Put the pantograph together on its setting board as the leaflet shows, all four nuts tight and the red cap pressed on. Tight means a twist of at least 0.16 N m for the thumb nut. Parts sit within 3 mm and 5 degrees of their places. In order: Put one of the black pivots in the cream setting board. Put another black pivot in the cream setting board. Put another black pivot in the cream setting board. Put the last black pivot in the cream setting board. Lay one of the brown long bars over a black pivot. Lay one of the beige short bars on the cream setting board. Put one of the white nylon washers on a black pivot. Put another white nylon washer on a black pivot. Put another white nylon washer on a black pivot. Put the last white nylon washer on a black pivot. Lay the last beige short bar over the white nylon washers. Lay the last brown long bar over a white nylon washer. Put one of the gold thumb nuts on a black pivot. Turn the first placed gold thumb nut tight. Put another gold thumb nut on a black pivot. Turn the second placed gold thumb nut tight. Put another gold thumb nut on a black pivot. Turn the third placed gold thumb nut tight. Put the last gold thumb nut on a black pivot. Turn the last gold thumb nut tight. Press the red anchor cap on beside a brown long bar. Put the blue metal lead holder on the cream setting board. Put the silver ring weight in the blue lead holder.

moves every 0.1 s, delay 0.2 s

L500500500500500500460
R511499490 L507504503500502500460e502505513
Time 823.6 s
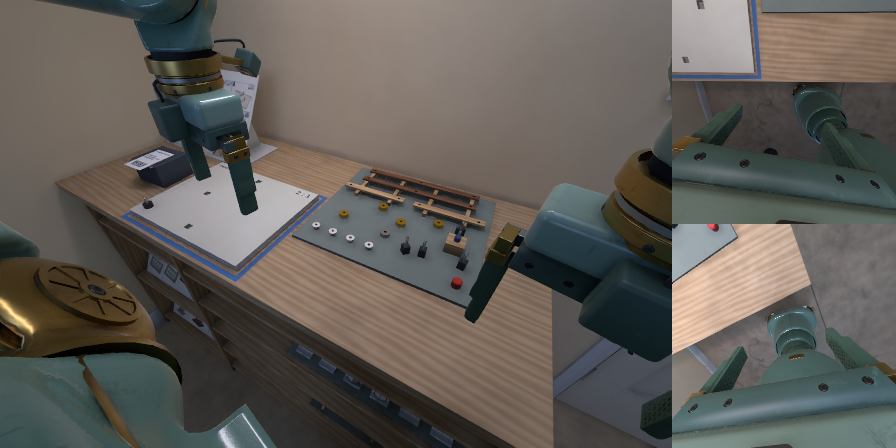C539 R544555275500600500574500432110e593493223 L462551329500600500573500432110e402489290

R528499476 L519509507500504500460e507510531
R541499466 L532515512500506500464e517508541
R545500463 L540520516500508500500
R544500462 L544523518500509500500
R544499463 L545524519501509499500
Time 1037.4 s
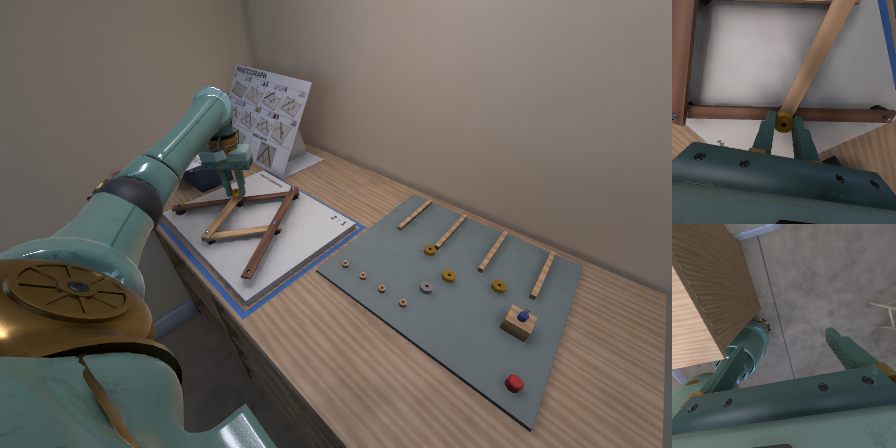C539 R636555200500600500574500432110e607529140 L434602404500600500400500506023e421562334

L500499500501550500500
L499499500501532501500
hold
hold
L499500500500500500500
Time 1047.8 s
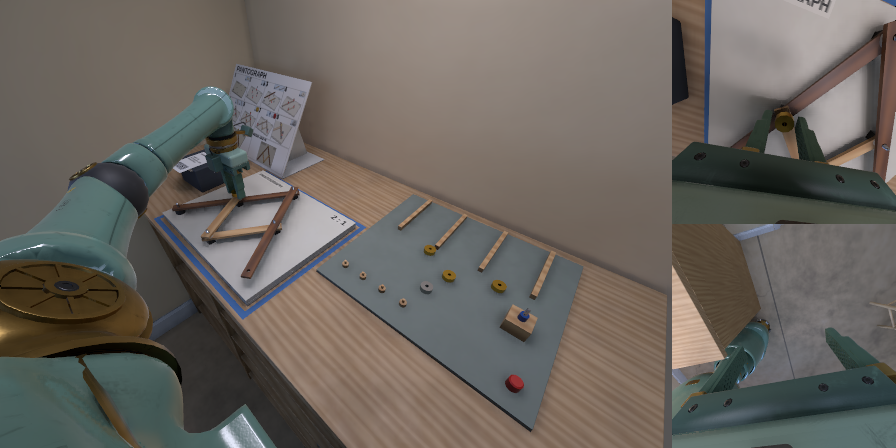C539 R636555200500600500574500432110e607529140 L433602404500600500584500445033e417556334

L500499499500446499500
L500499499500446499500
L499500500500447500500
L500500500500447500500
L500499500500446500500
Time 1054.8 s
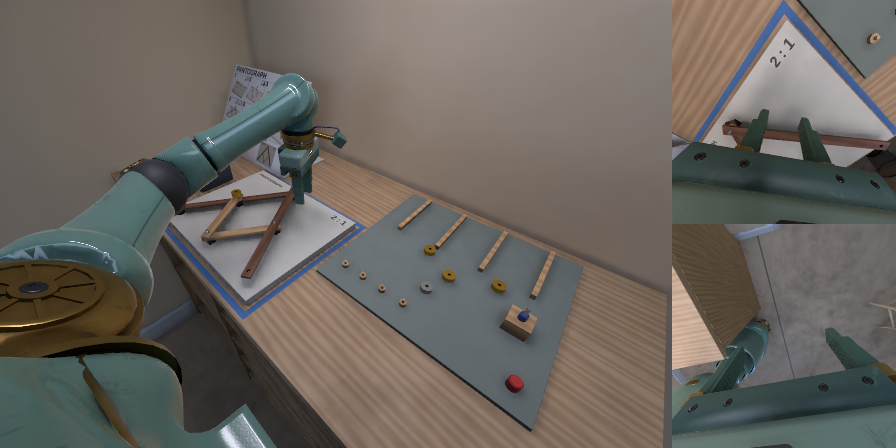C539 R636555200500600500574500432110e607529140 L483592387500600499477499403042e430557340

L538499485500480500500
L539499485500481499500e526502505
L539500485500481499500
L538500485500481500500
L537499485500481500500
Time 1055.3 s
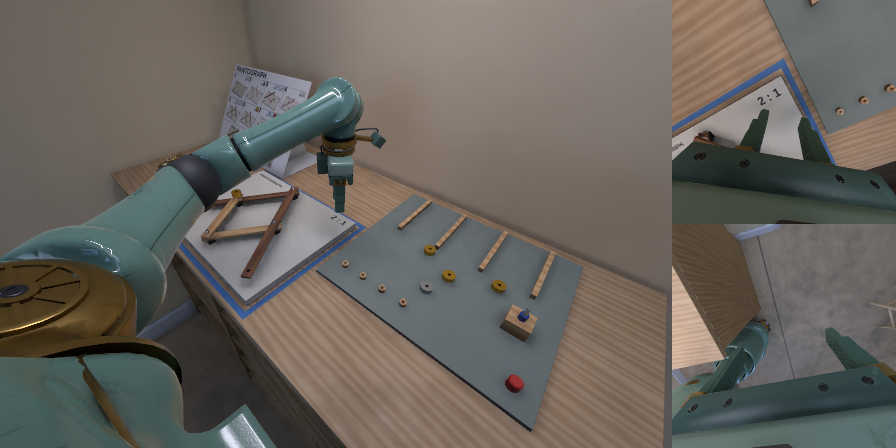C539 R636555200500600500574500432110e607529140 L504592379500600500513500401042e442557343

L537499486500481499500
L537499486500481499500
L538499486500481500500
L538499486500481500500
L538500485500481499500
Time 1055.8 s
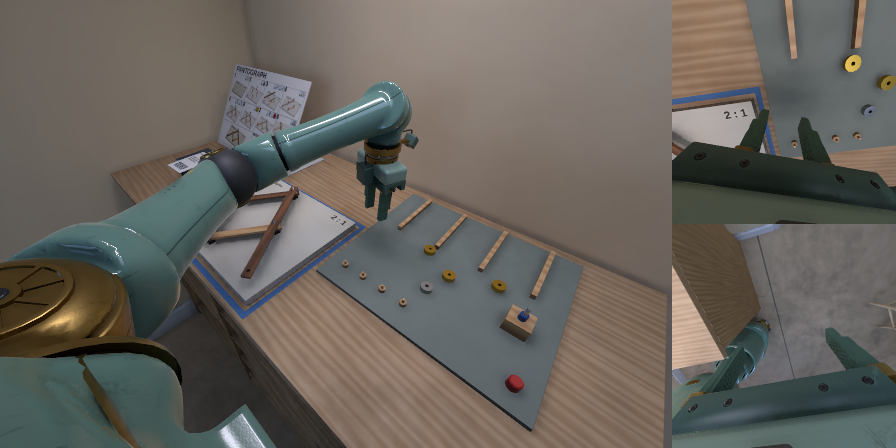C539 R636555200500600500574500432110e607529140 L524592372500600500547500412042e457555344

L538500485500481499500
L538500486500481499500
L537501486500481500500e534499490
L531507488500483500500
L523513490500485499500
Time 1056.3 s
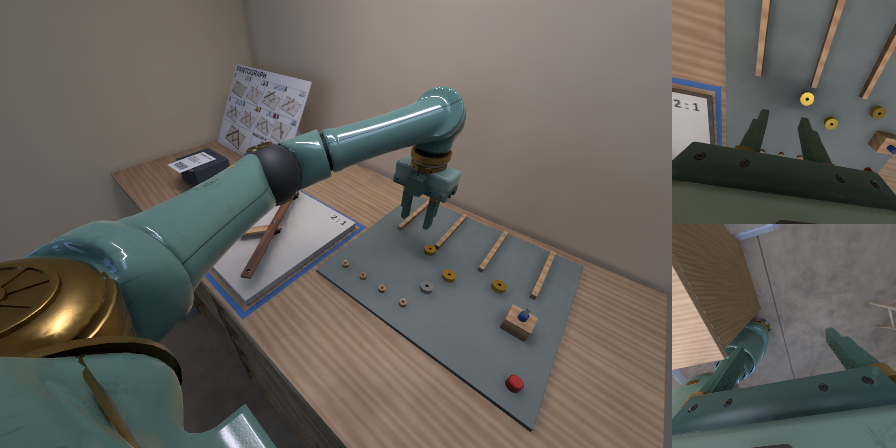C539 R636555200500600500574500432110e607529140 L545592364500600499575499434042e475552342

L512510495501491499500
hold
hold
hold
L500499500
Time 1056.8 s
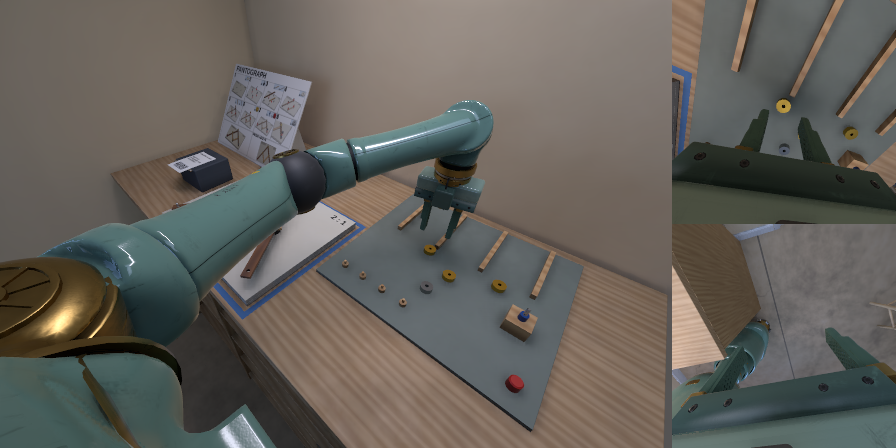C539 R636555200500600500574500432110e607529140 L553596361500600500586500448042e485553339

hold
L500505500
L499516499500501500500
L499526499500502501500
L499529500499503501500
L499525500
L499518500
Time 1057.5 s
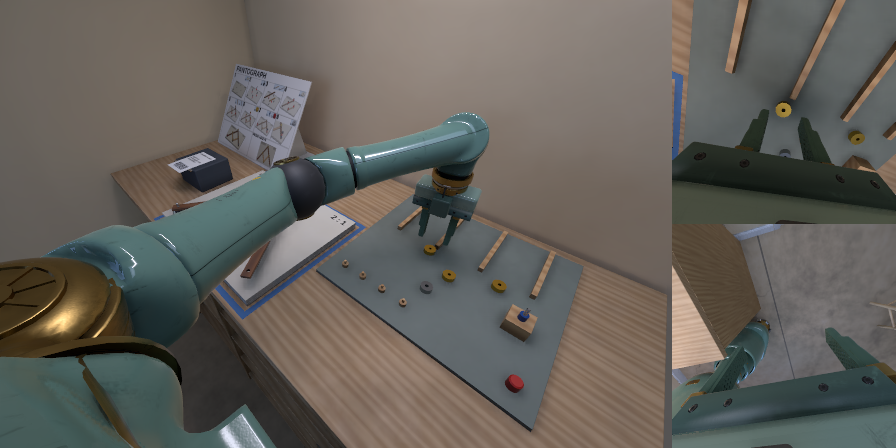C539 R636555200500600500574500432110e607529140 L553602361500600500585500447042e485556338

L500511500
L500504500
hold
hold
L499499499501500500460
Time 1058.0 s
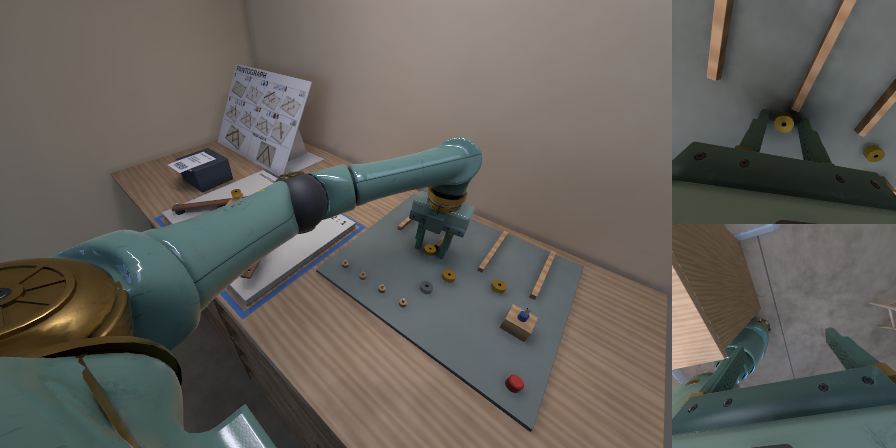C539 R636555200500600500574500432110e607529140 L553611361500600499584500445042e485561337

L500500499501500500460
L500500500500500500460
hold
hold
hold
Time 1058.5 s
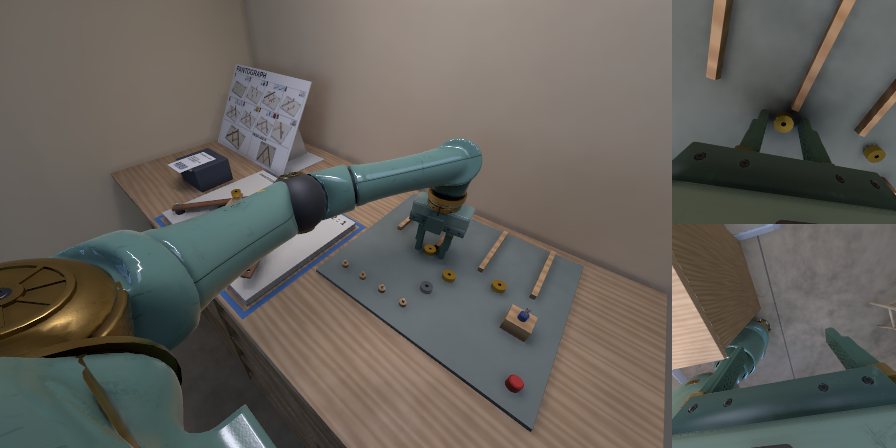C539 R636555200500600500574500432110e607529140 L553611361500600500584500445042e485561337

L499499499500500500490
L499499499500500500490
L500499500500500500490
hold
hold
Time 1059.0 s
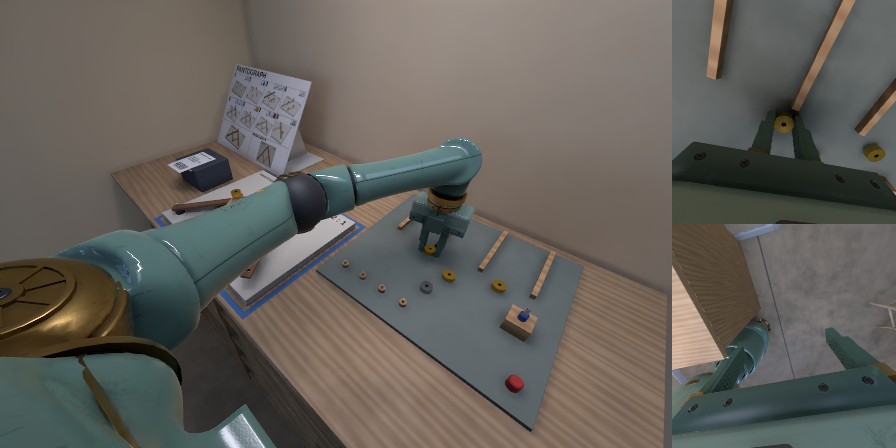C539 R636555200500600500574500432110e607529140 L553611361500600499584500445024e485561337

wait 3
L500484500
L498467501
L491456506
L482456512500501500500
L468467521
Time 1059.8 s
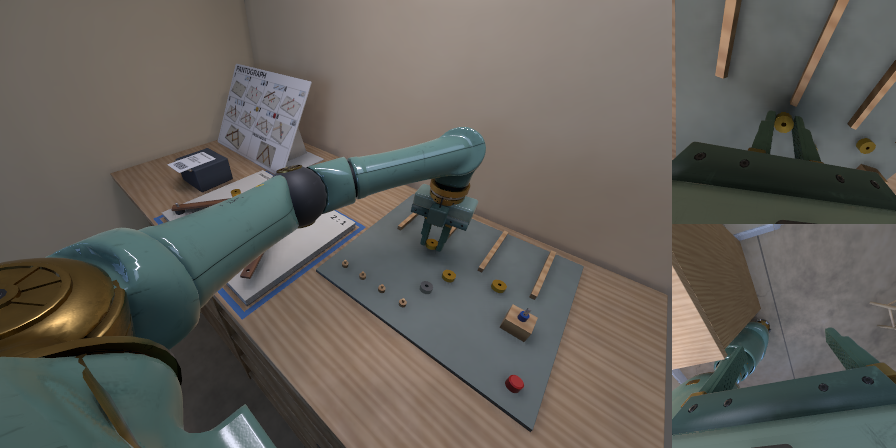C539 R636555200500600500574500432110e607529140 L553604361500600500584500445024e485557338

L457482528499501500500
L452494531499501500500
L451498531500501501500
L452499530500502501500
L452499530
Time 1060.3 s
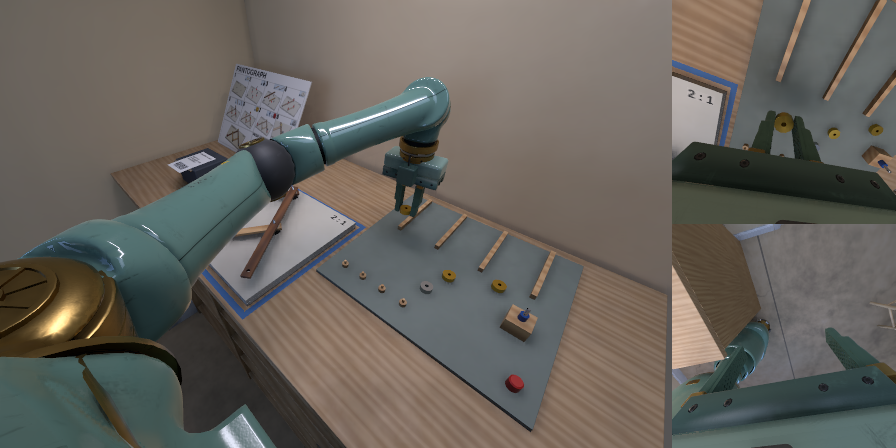C539 R636555200500600500574500432110e607529140 L536591373501600499583499444024e471550343

L452499531500501500500
L452499532
L452500531501501500500
L452500531501502501500
L452499531
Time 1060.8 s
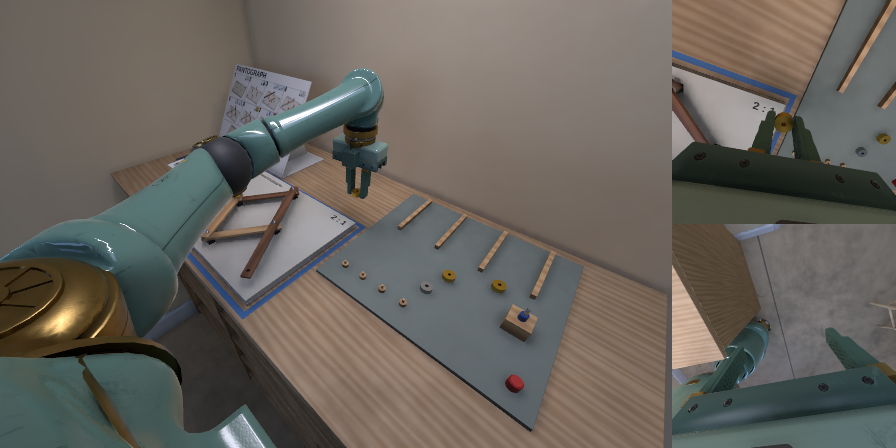C539 R636555200500600500574500432110e607529140 L510590389500600499581499442024e455550345

L453499531500501500500
L453499532501501500500
L454499532501501500500
L462501526
L472503519501501501500
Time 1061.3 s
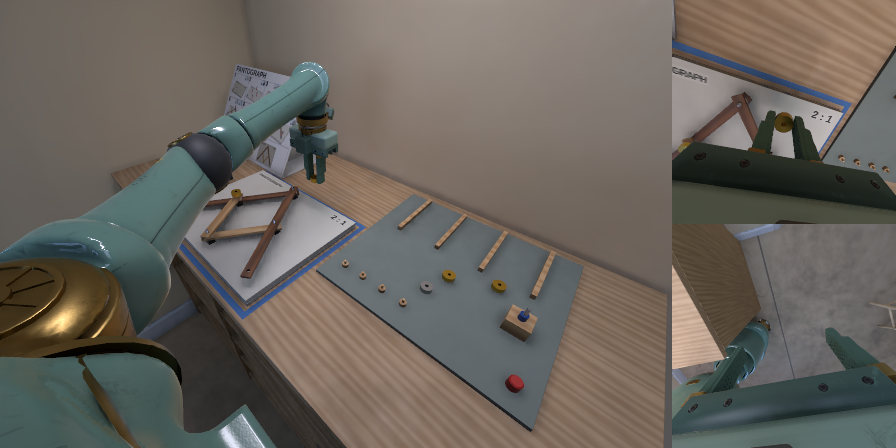C539 R636555200500600500574500432110e607529140 L484590406500600499580499440024e448549345

L485502511
hold
hold
hold
L497508496
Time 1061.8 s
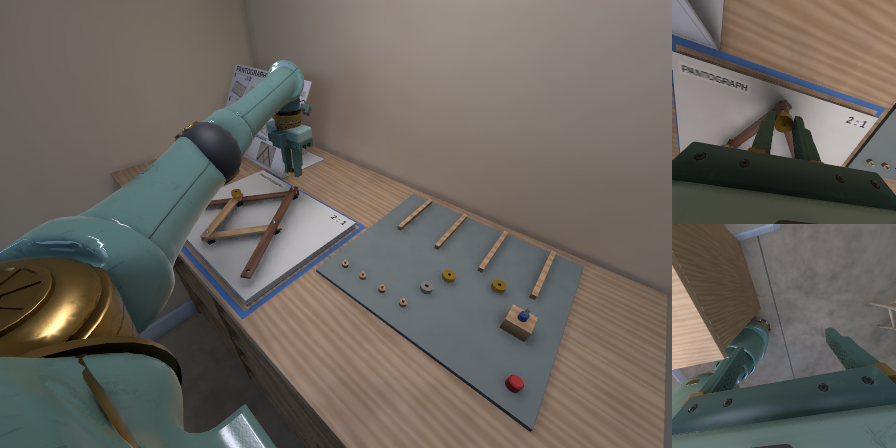C539 R636555200500600500574500432110e607529140 L471591414500600499579500439024e453545345

L494516494
L494517495
L498513497
L500507499
L500502499
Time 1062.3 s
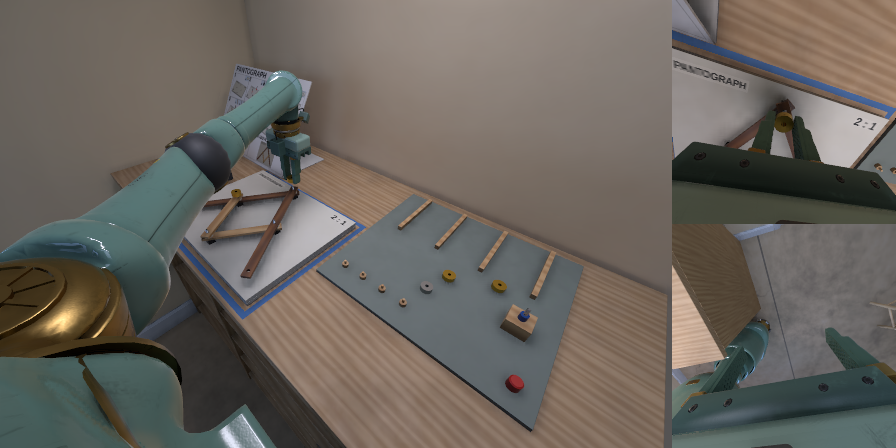C539 R636555200500600500574500432110e607529140 L470597413500600500579500439024e447549345

hold
hold
hold
hold
L500500500
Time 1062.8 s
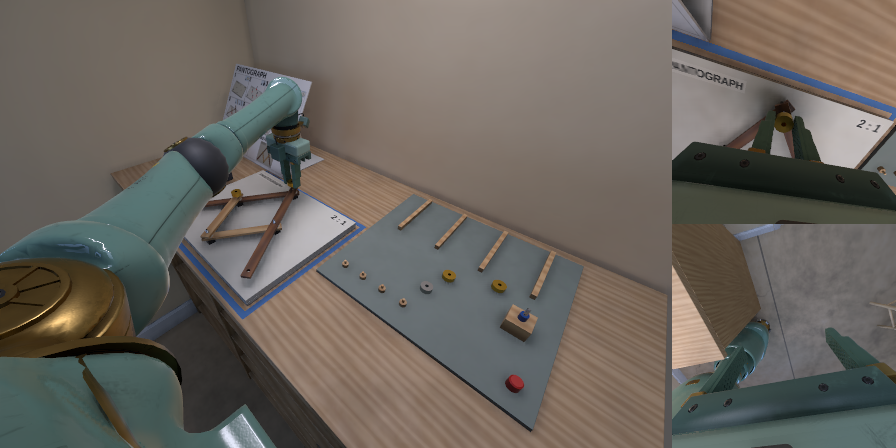C539 R636555200500600500574500432110e607529140 L470599413500600500579500439024e447551344

hold
L500501500
L500503500
L500505500
L500505500
L500503499
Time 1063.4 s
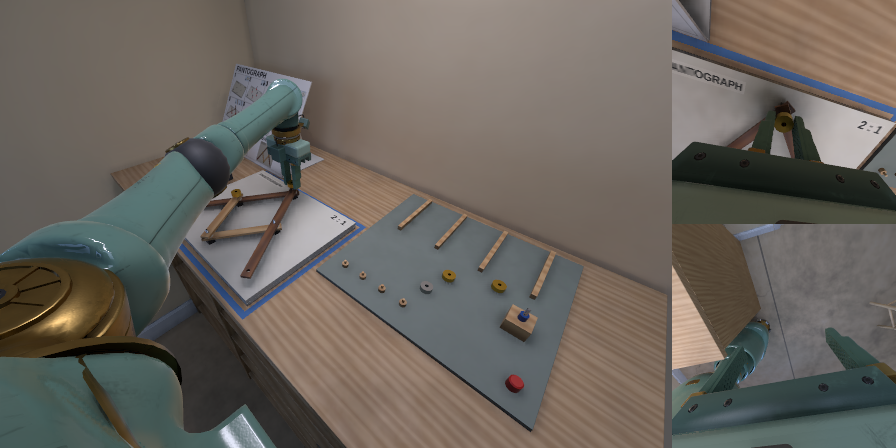C539 R636555200500600500574500432110e607529140 L470600413500600499579500439024e447551345

L500499500
hold
hold
hold
L499500499
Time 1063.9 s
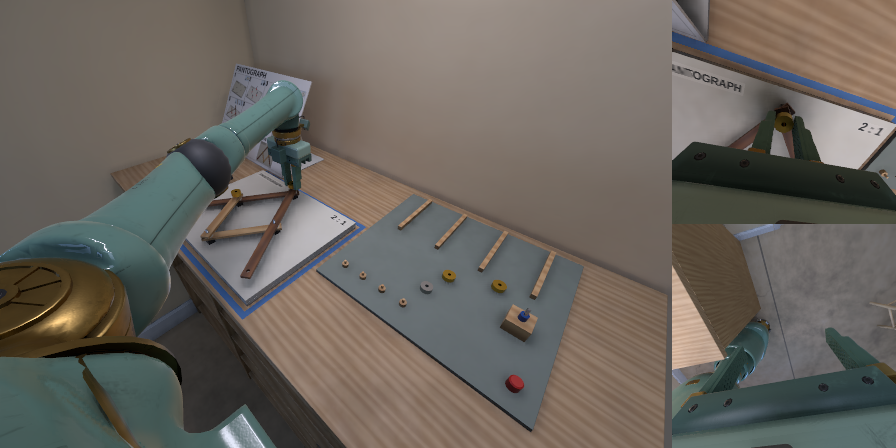C539 R636555200500600500574500432110e607529140 L470601413500600499579500439024e447551344

hold
hold
L499500499500515500500
L499500499500536500500
L499500499500548500500
L499500500500551500500
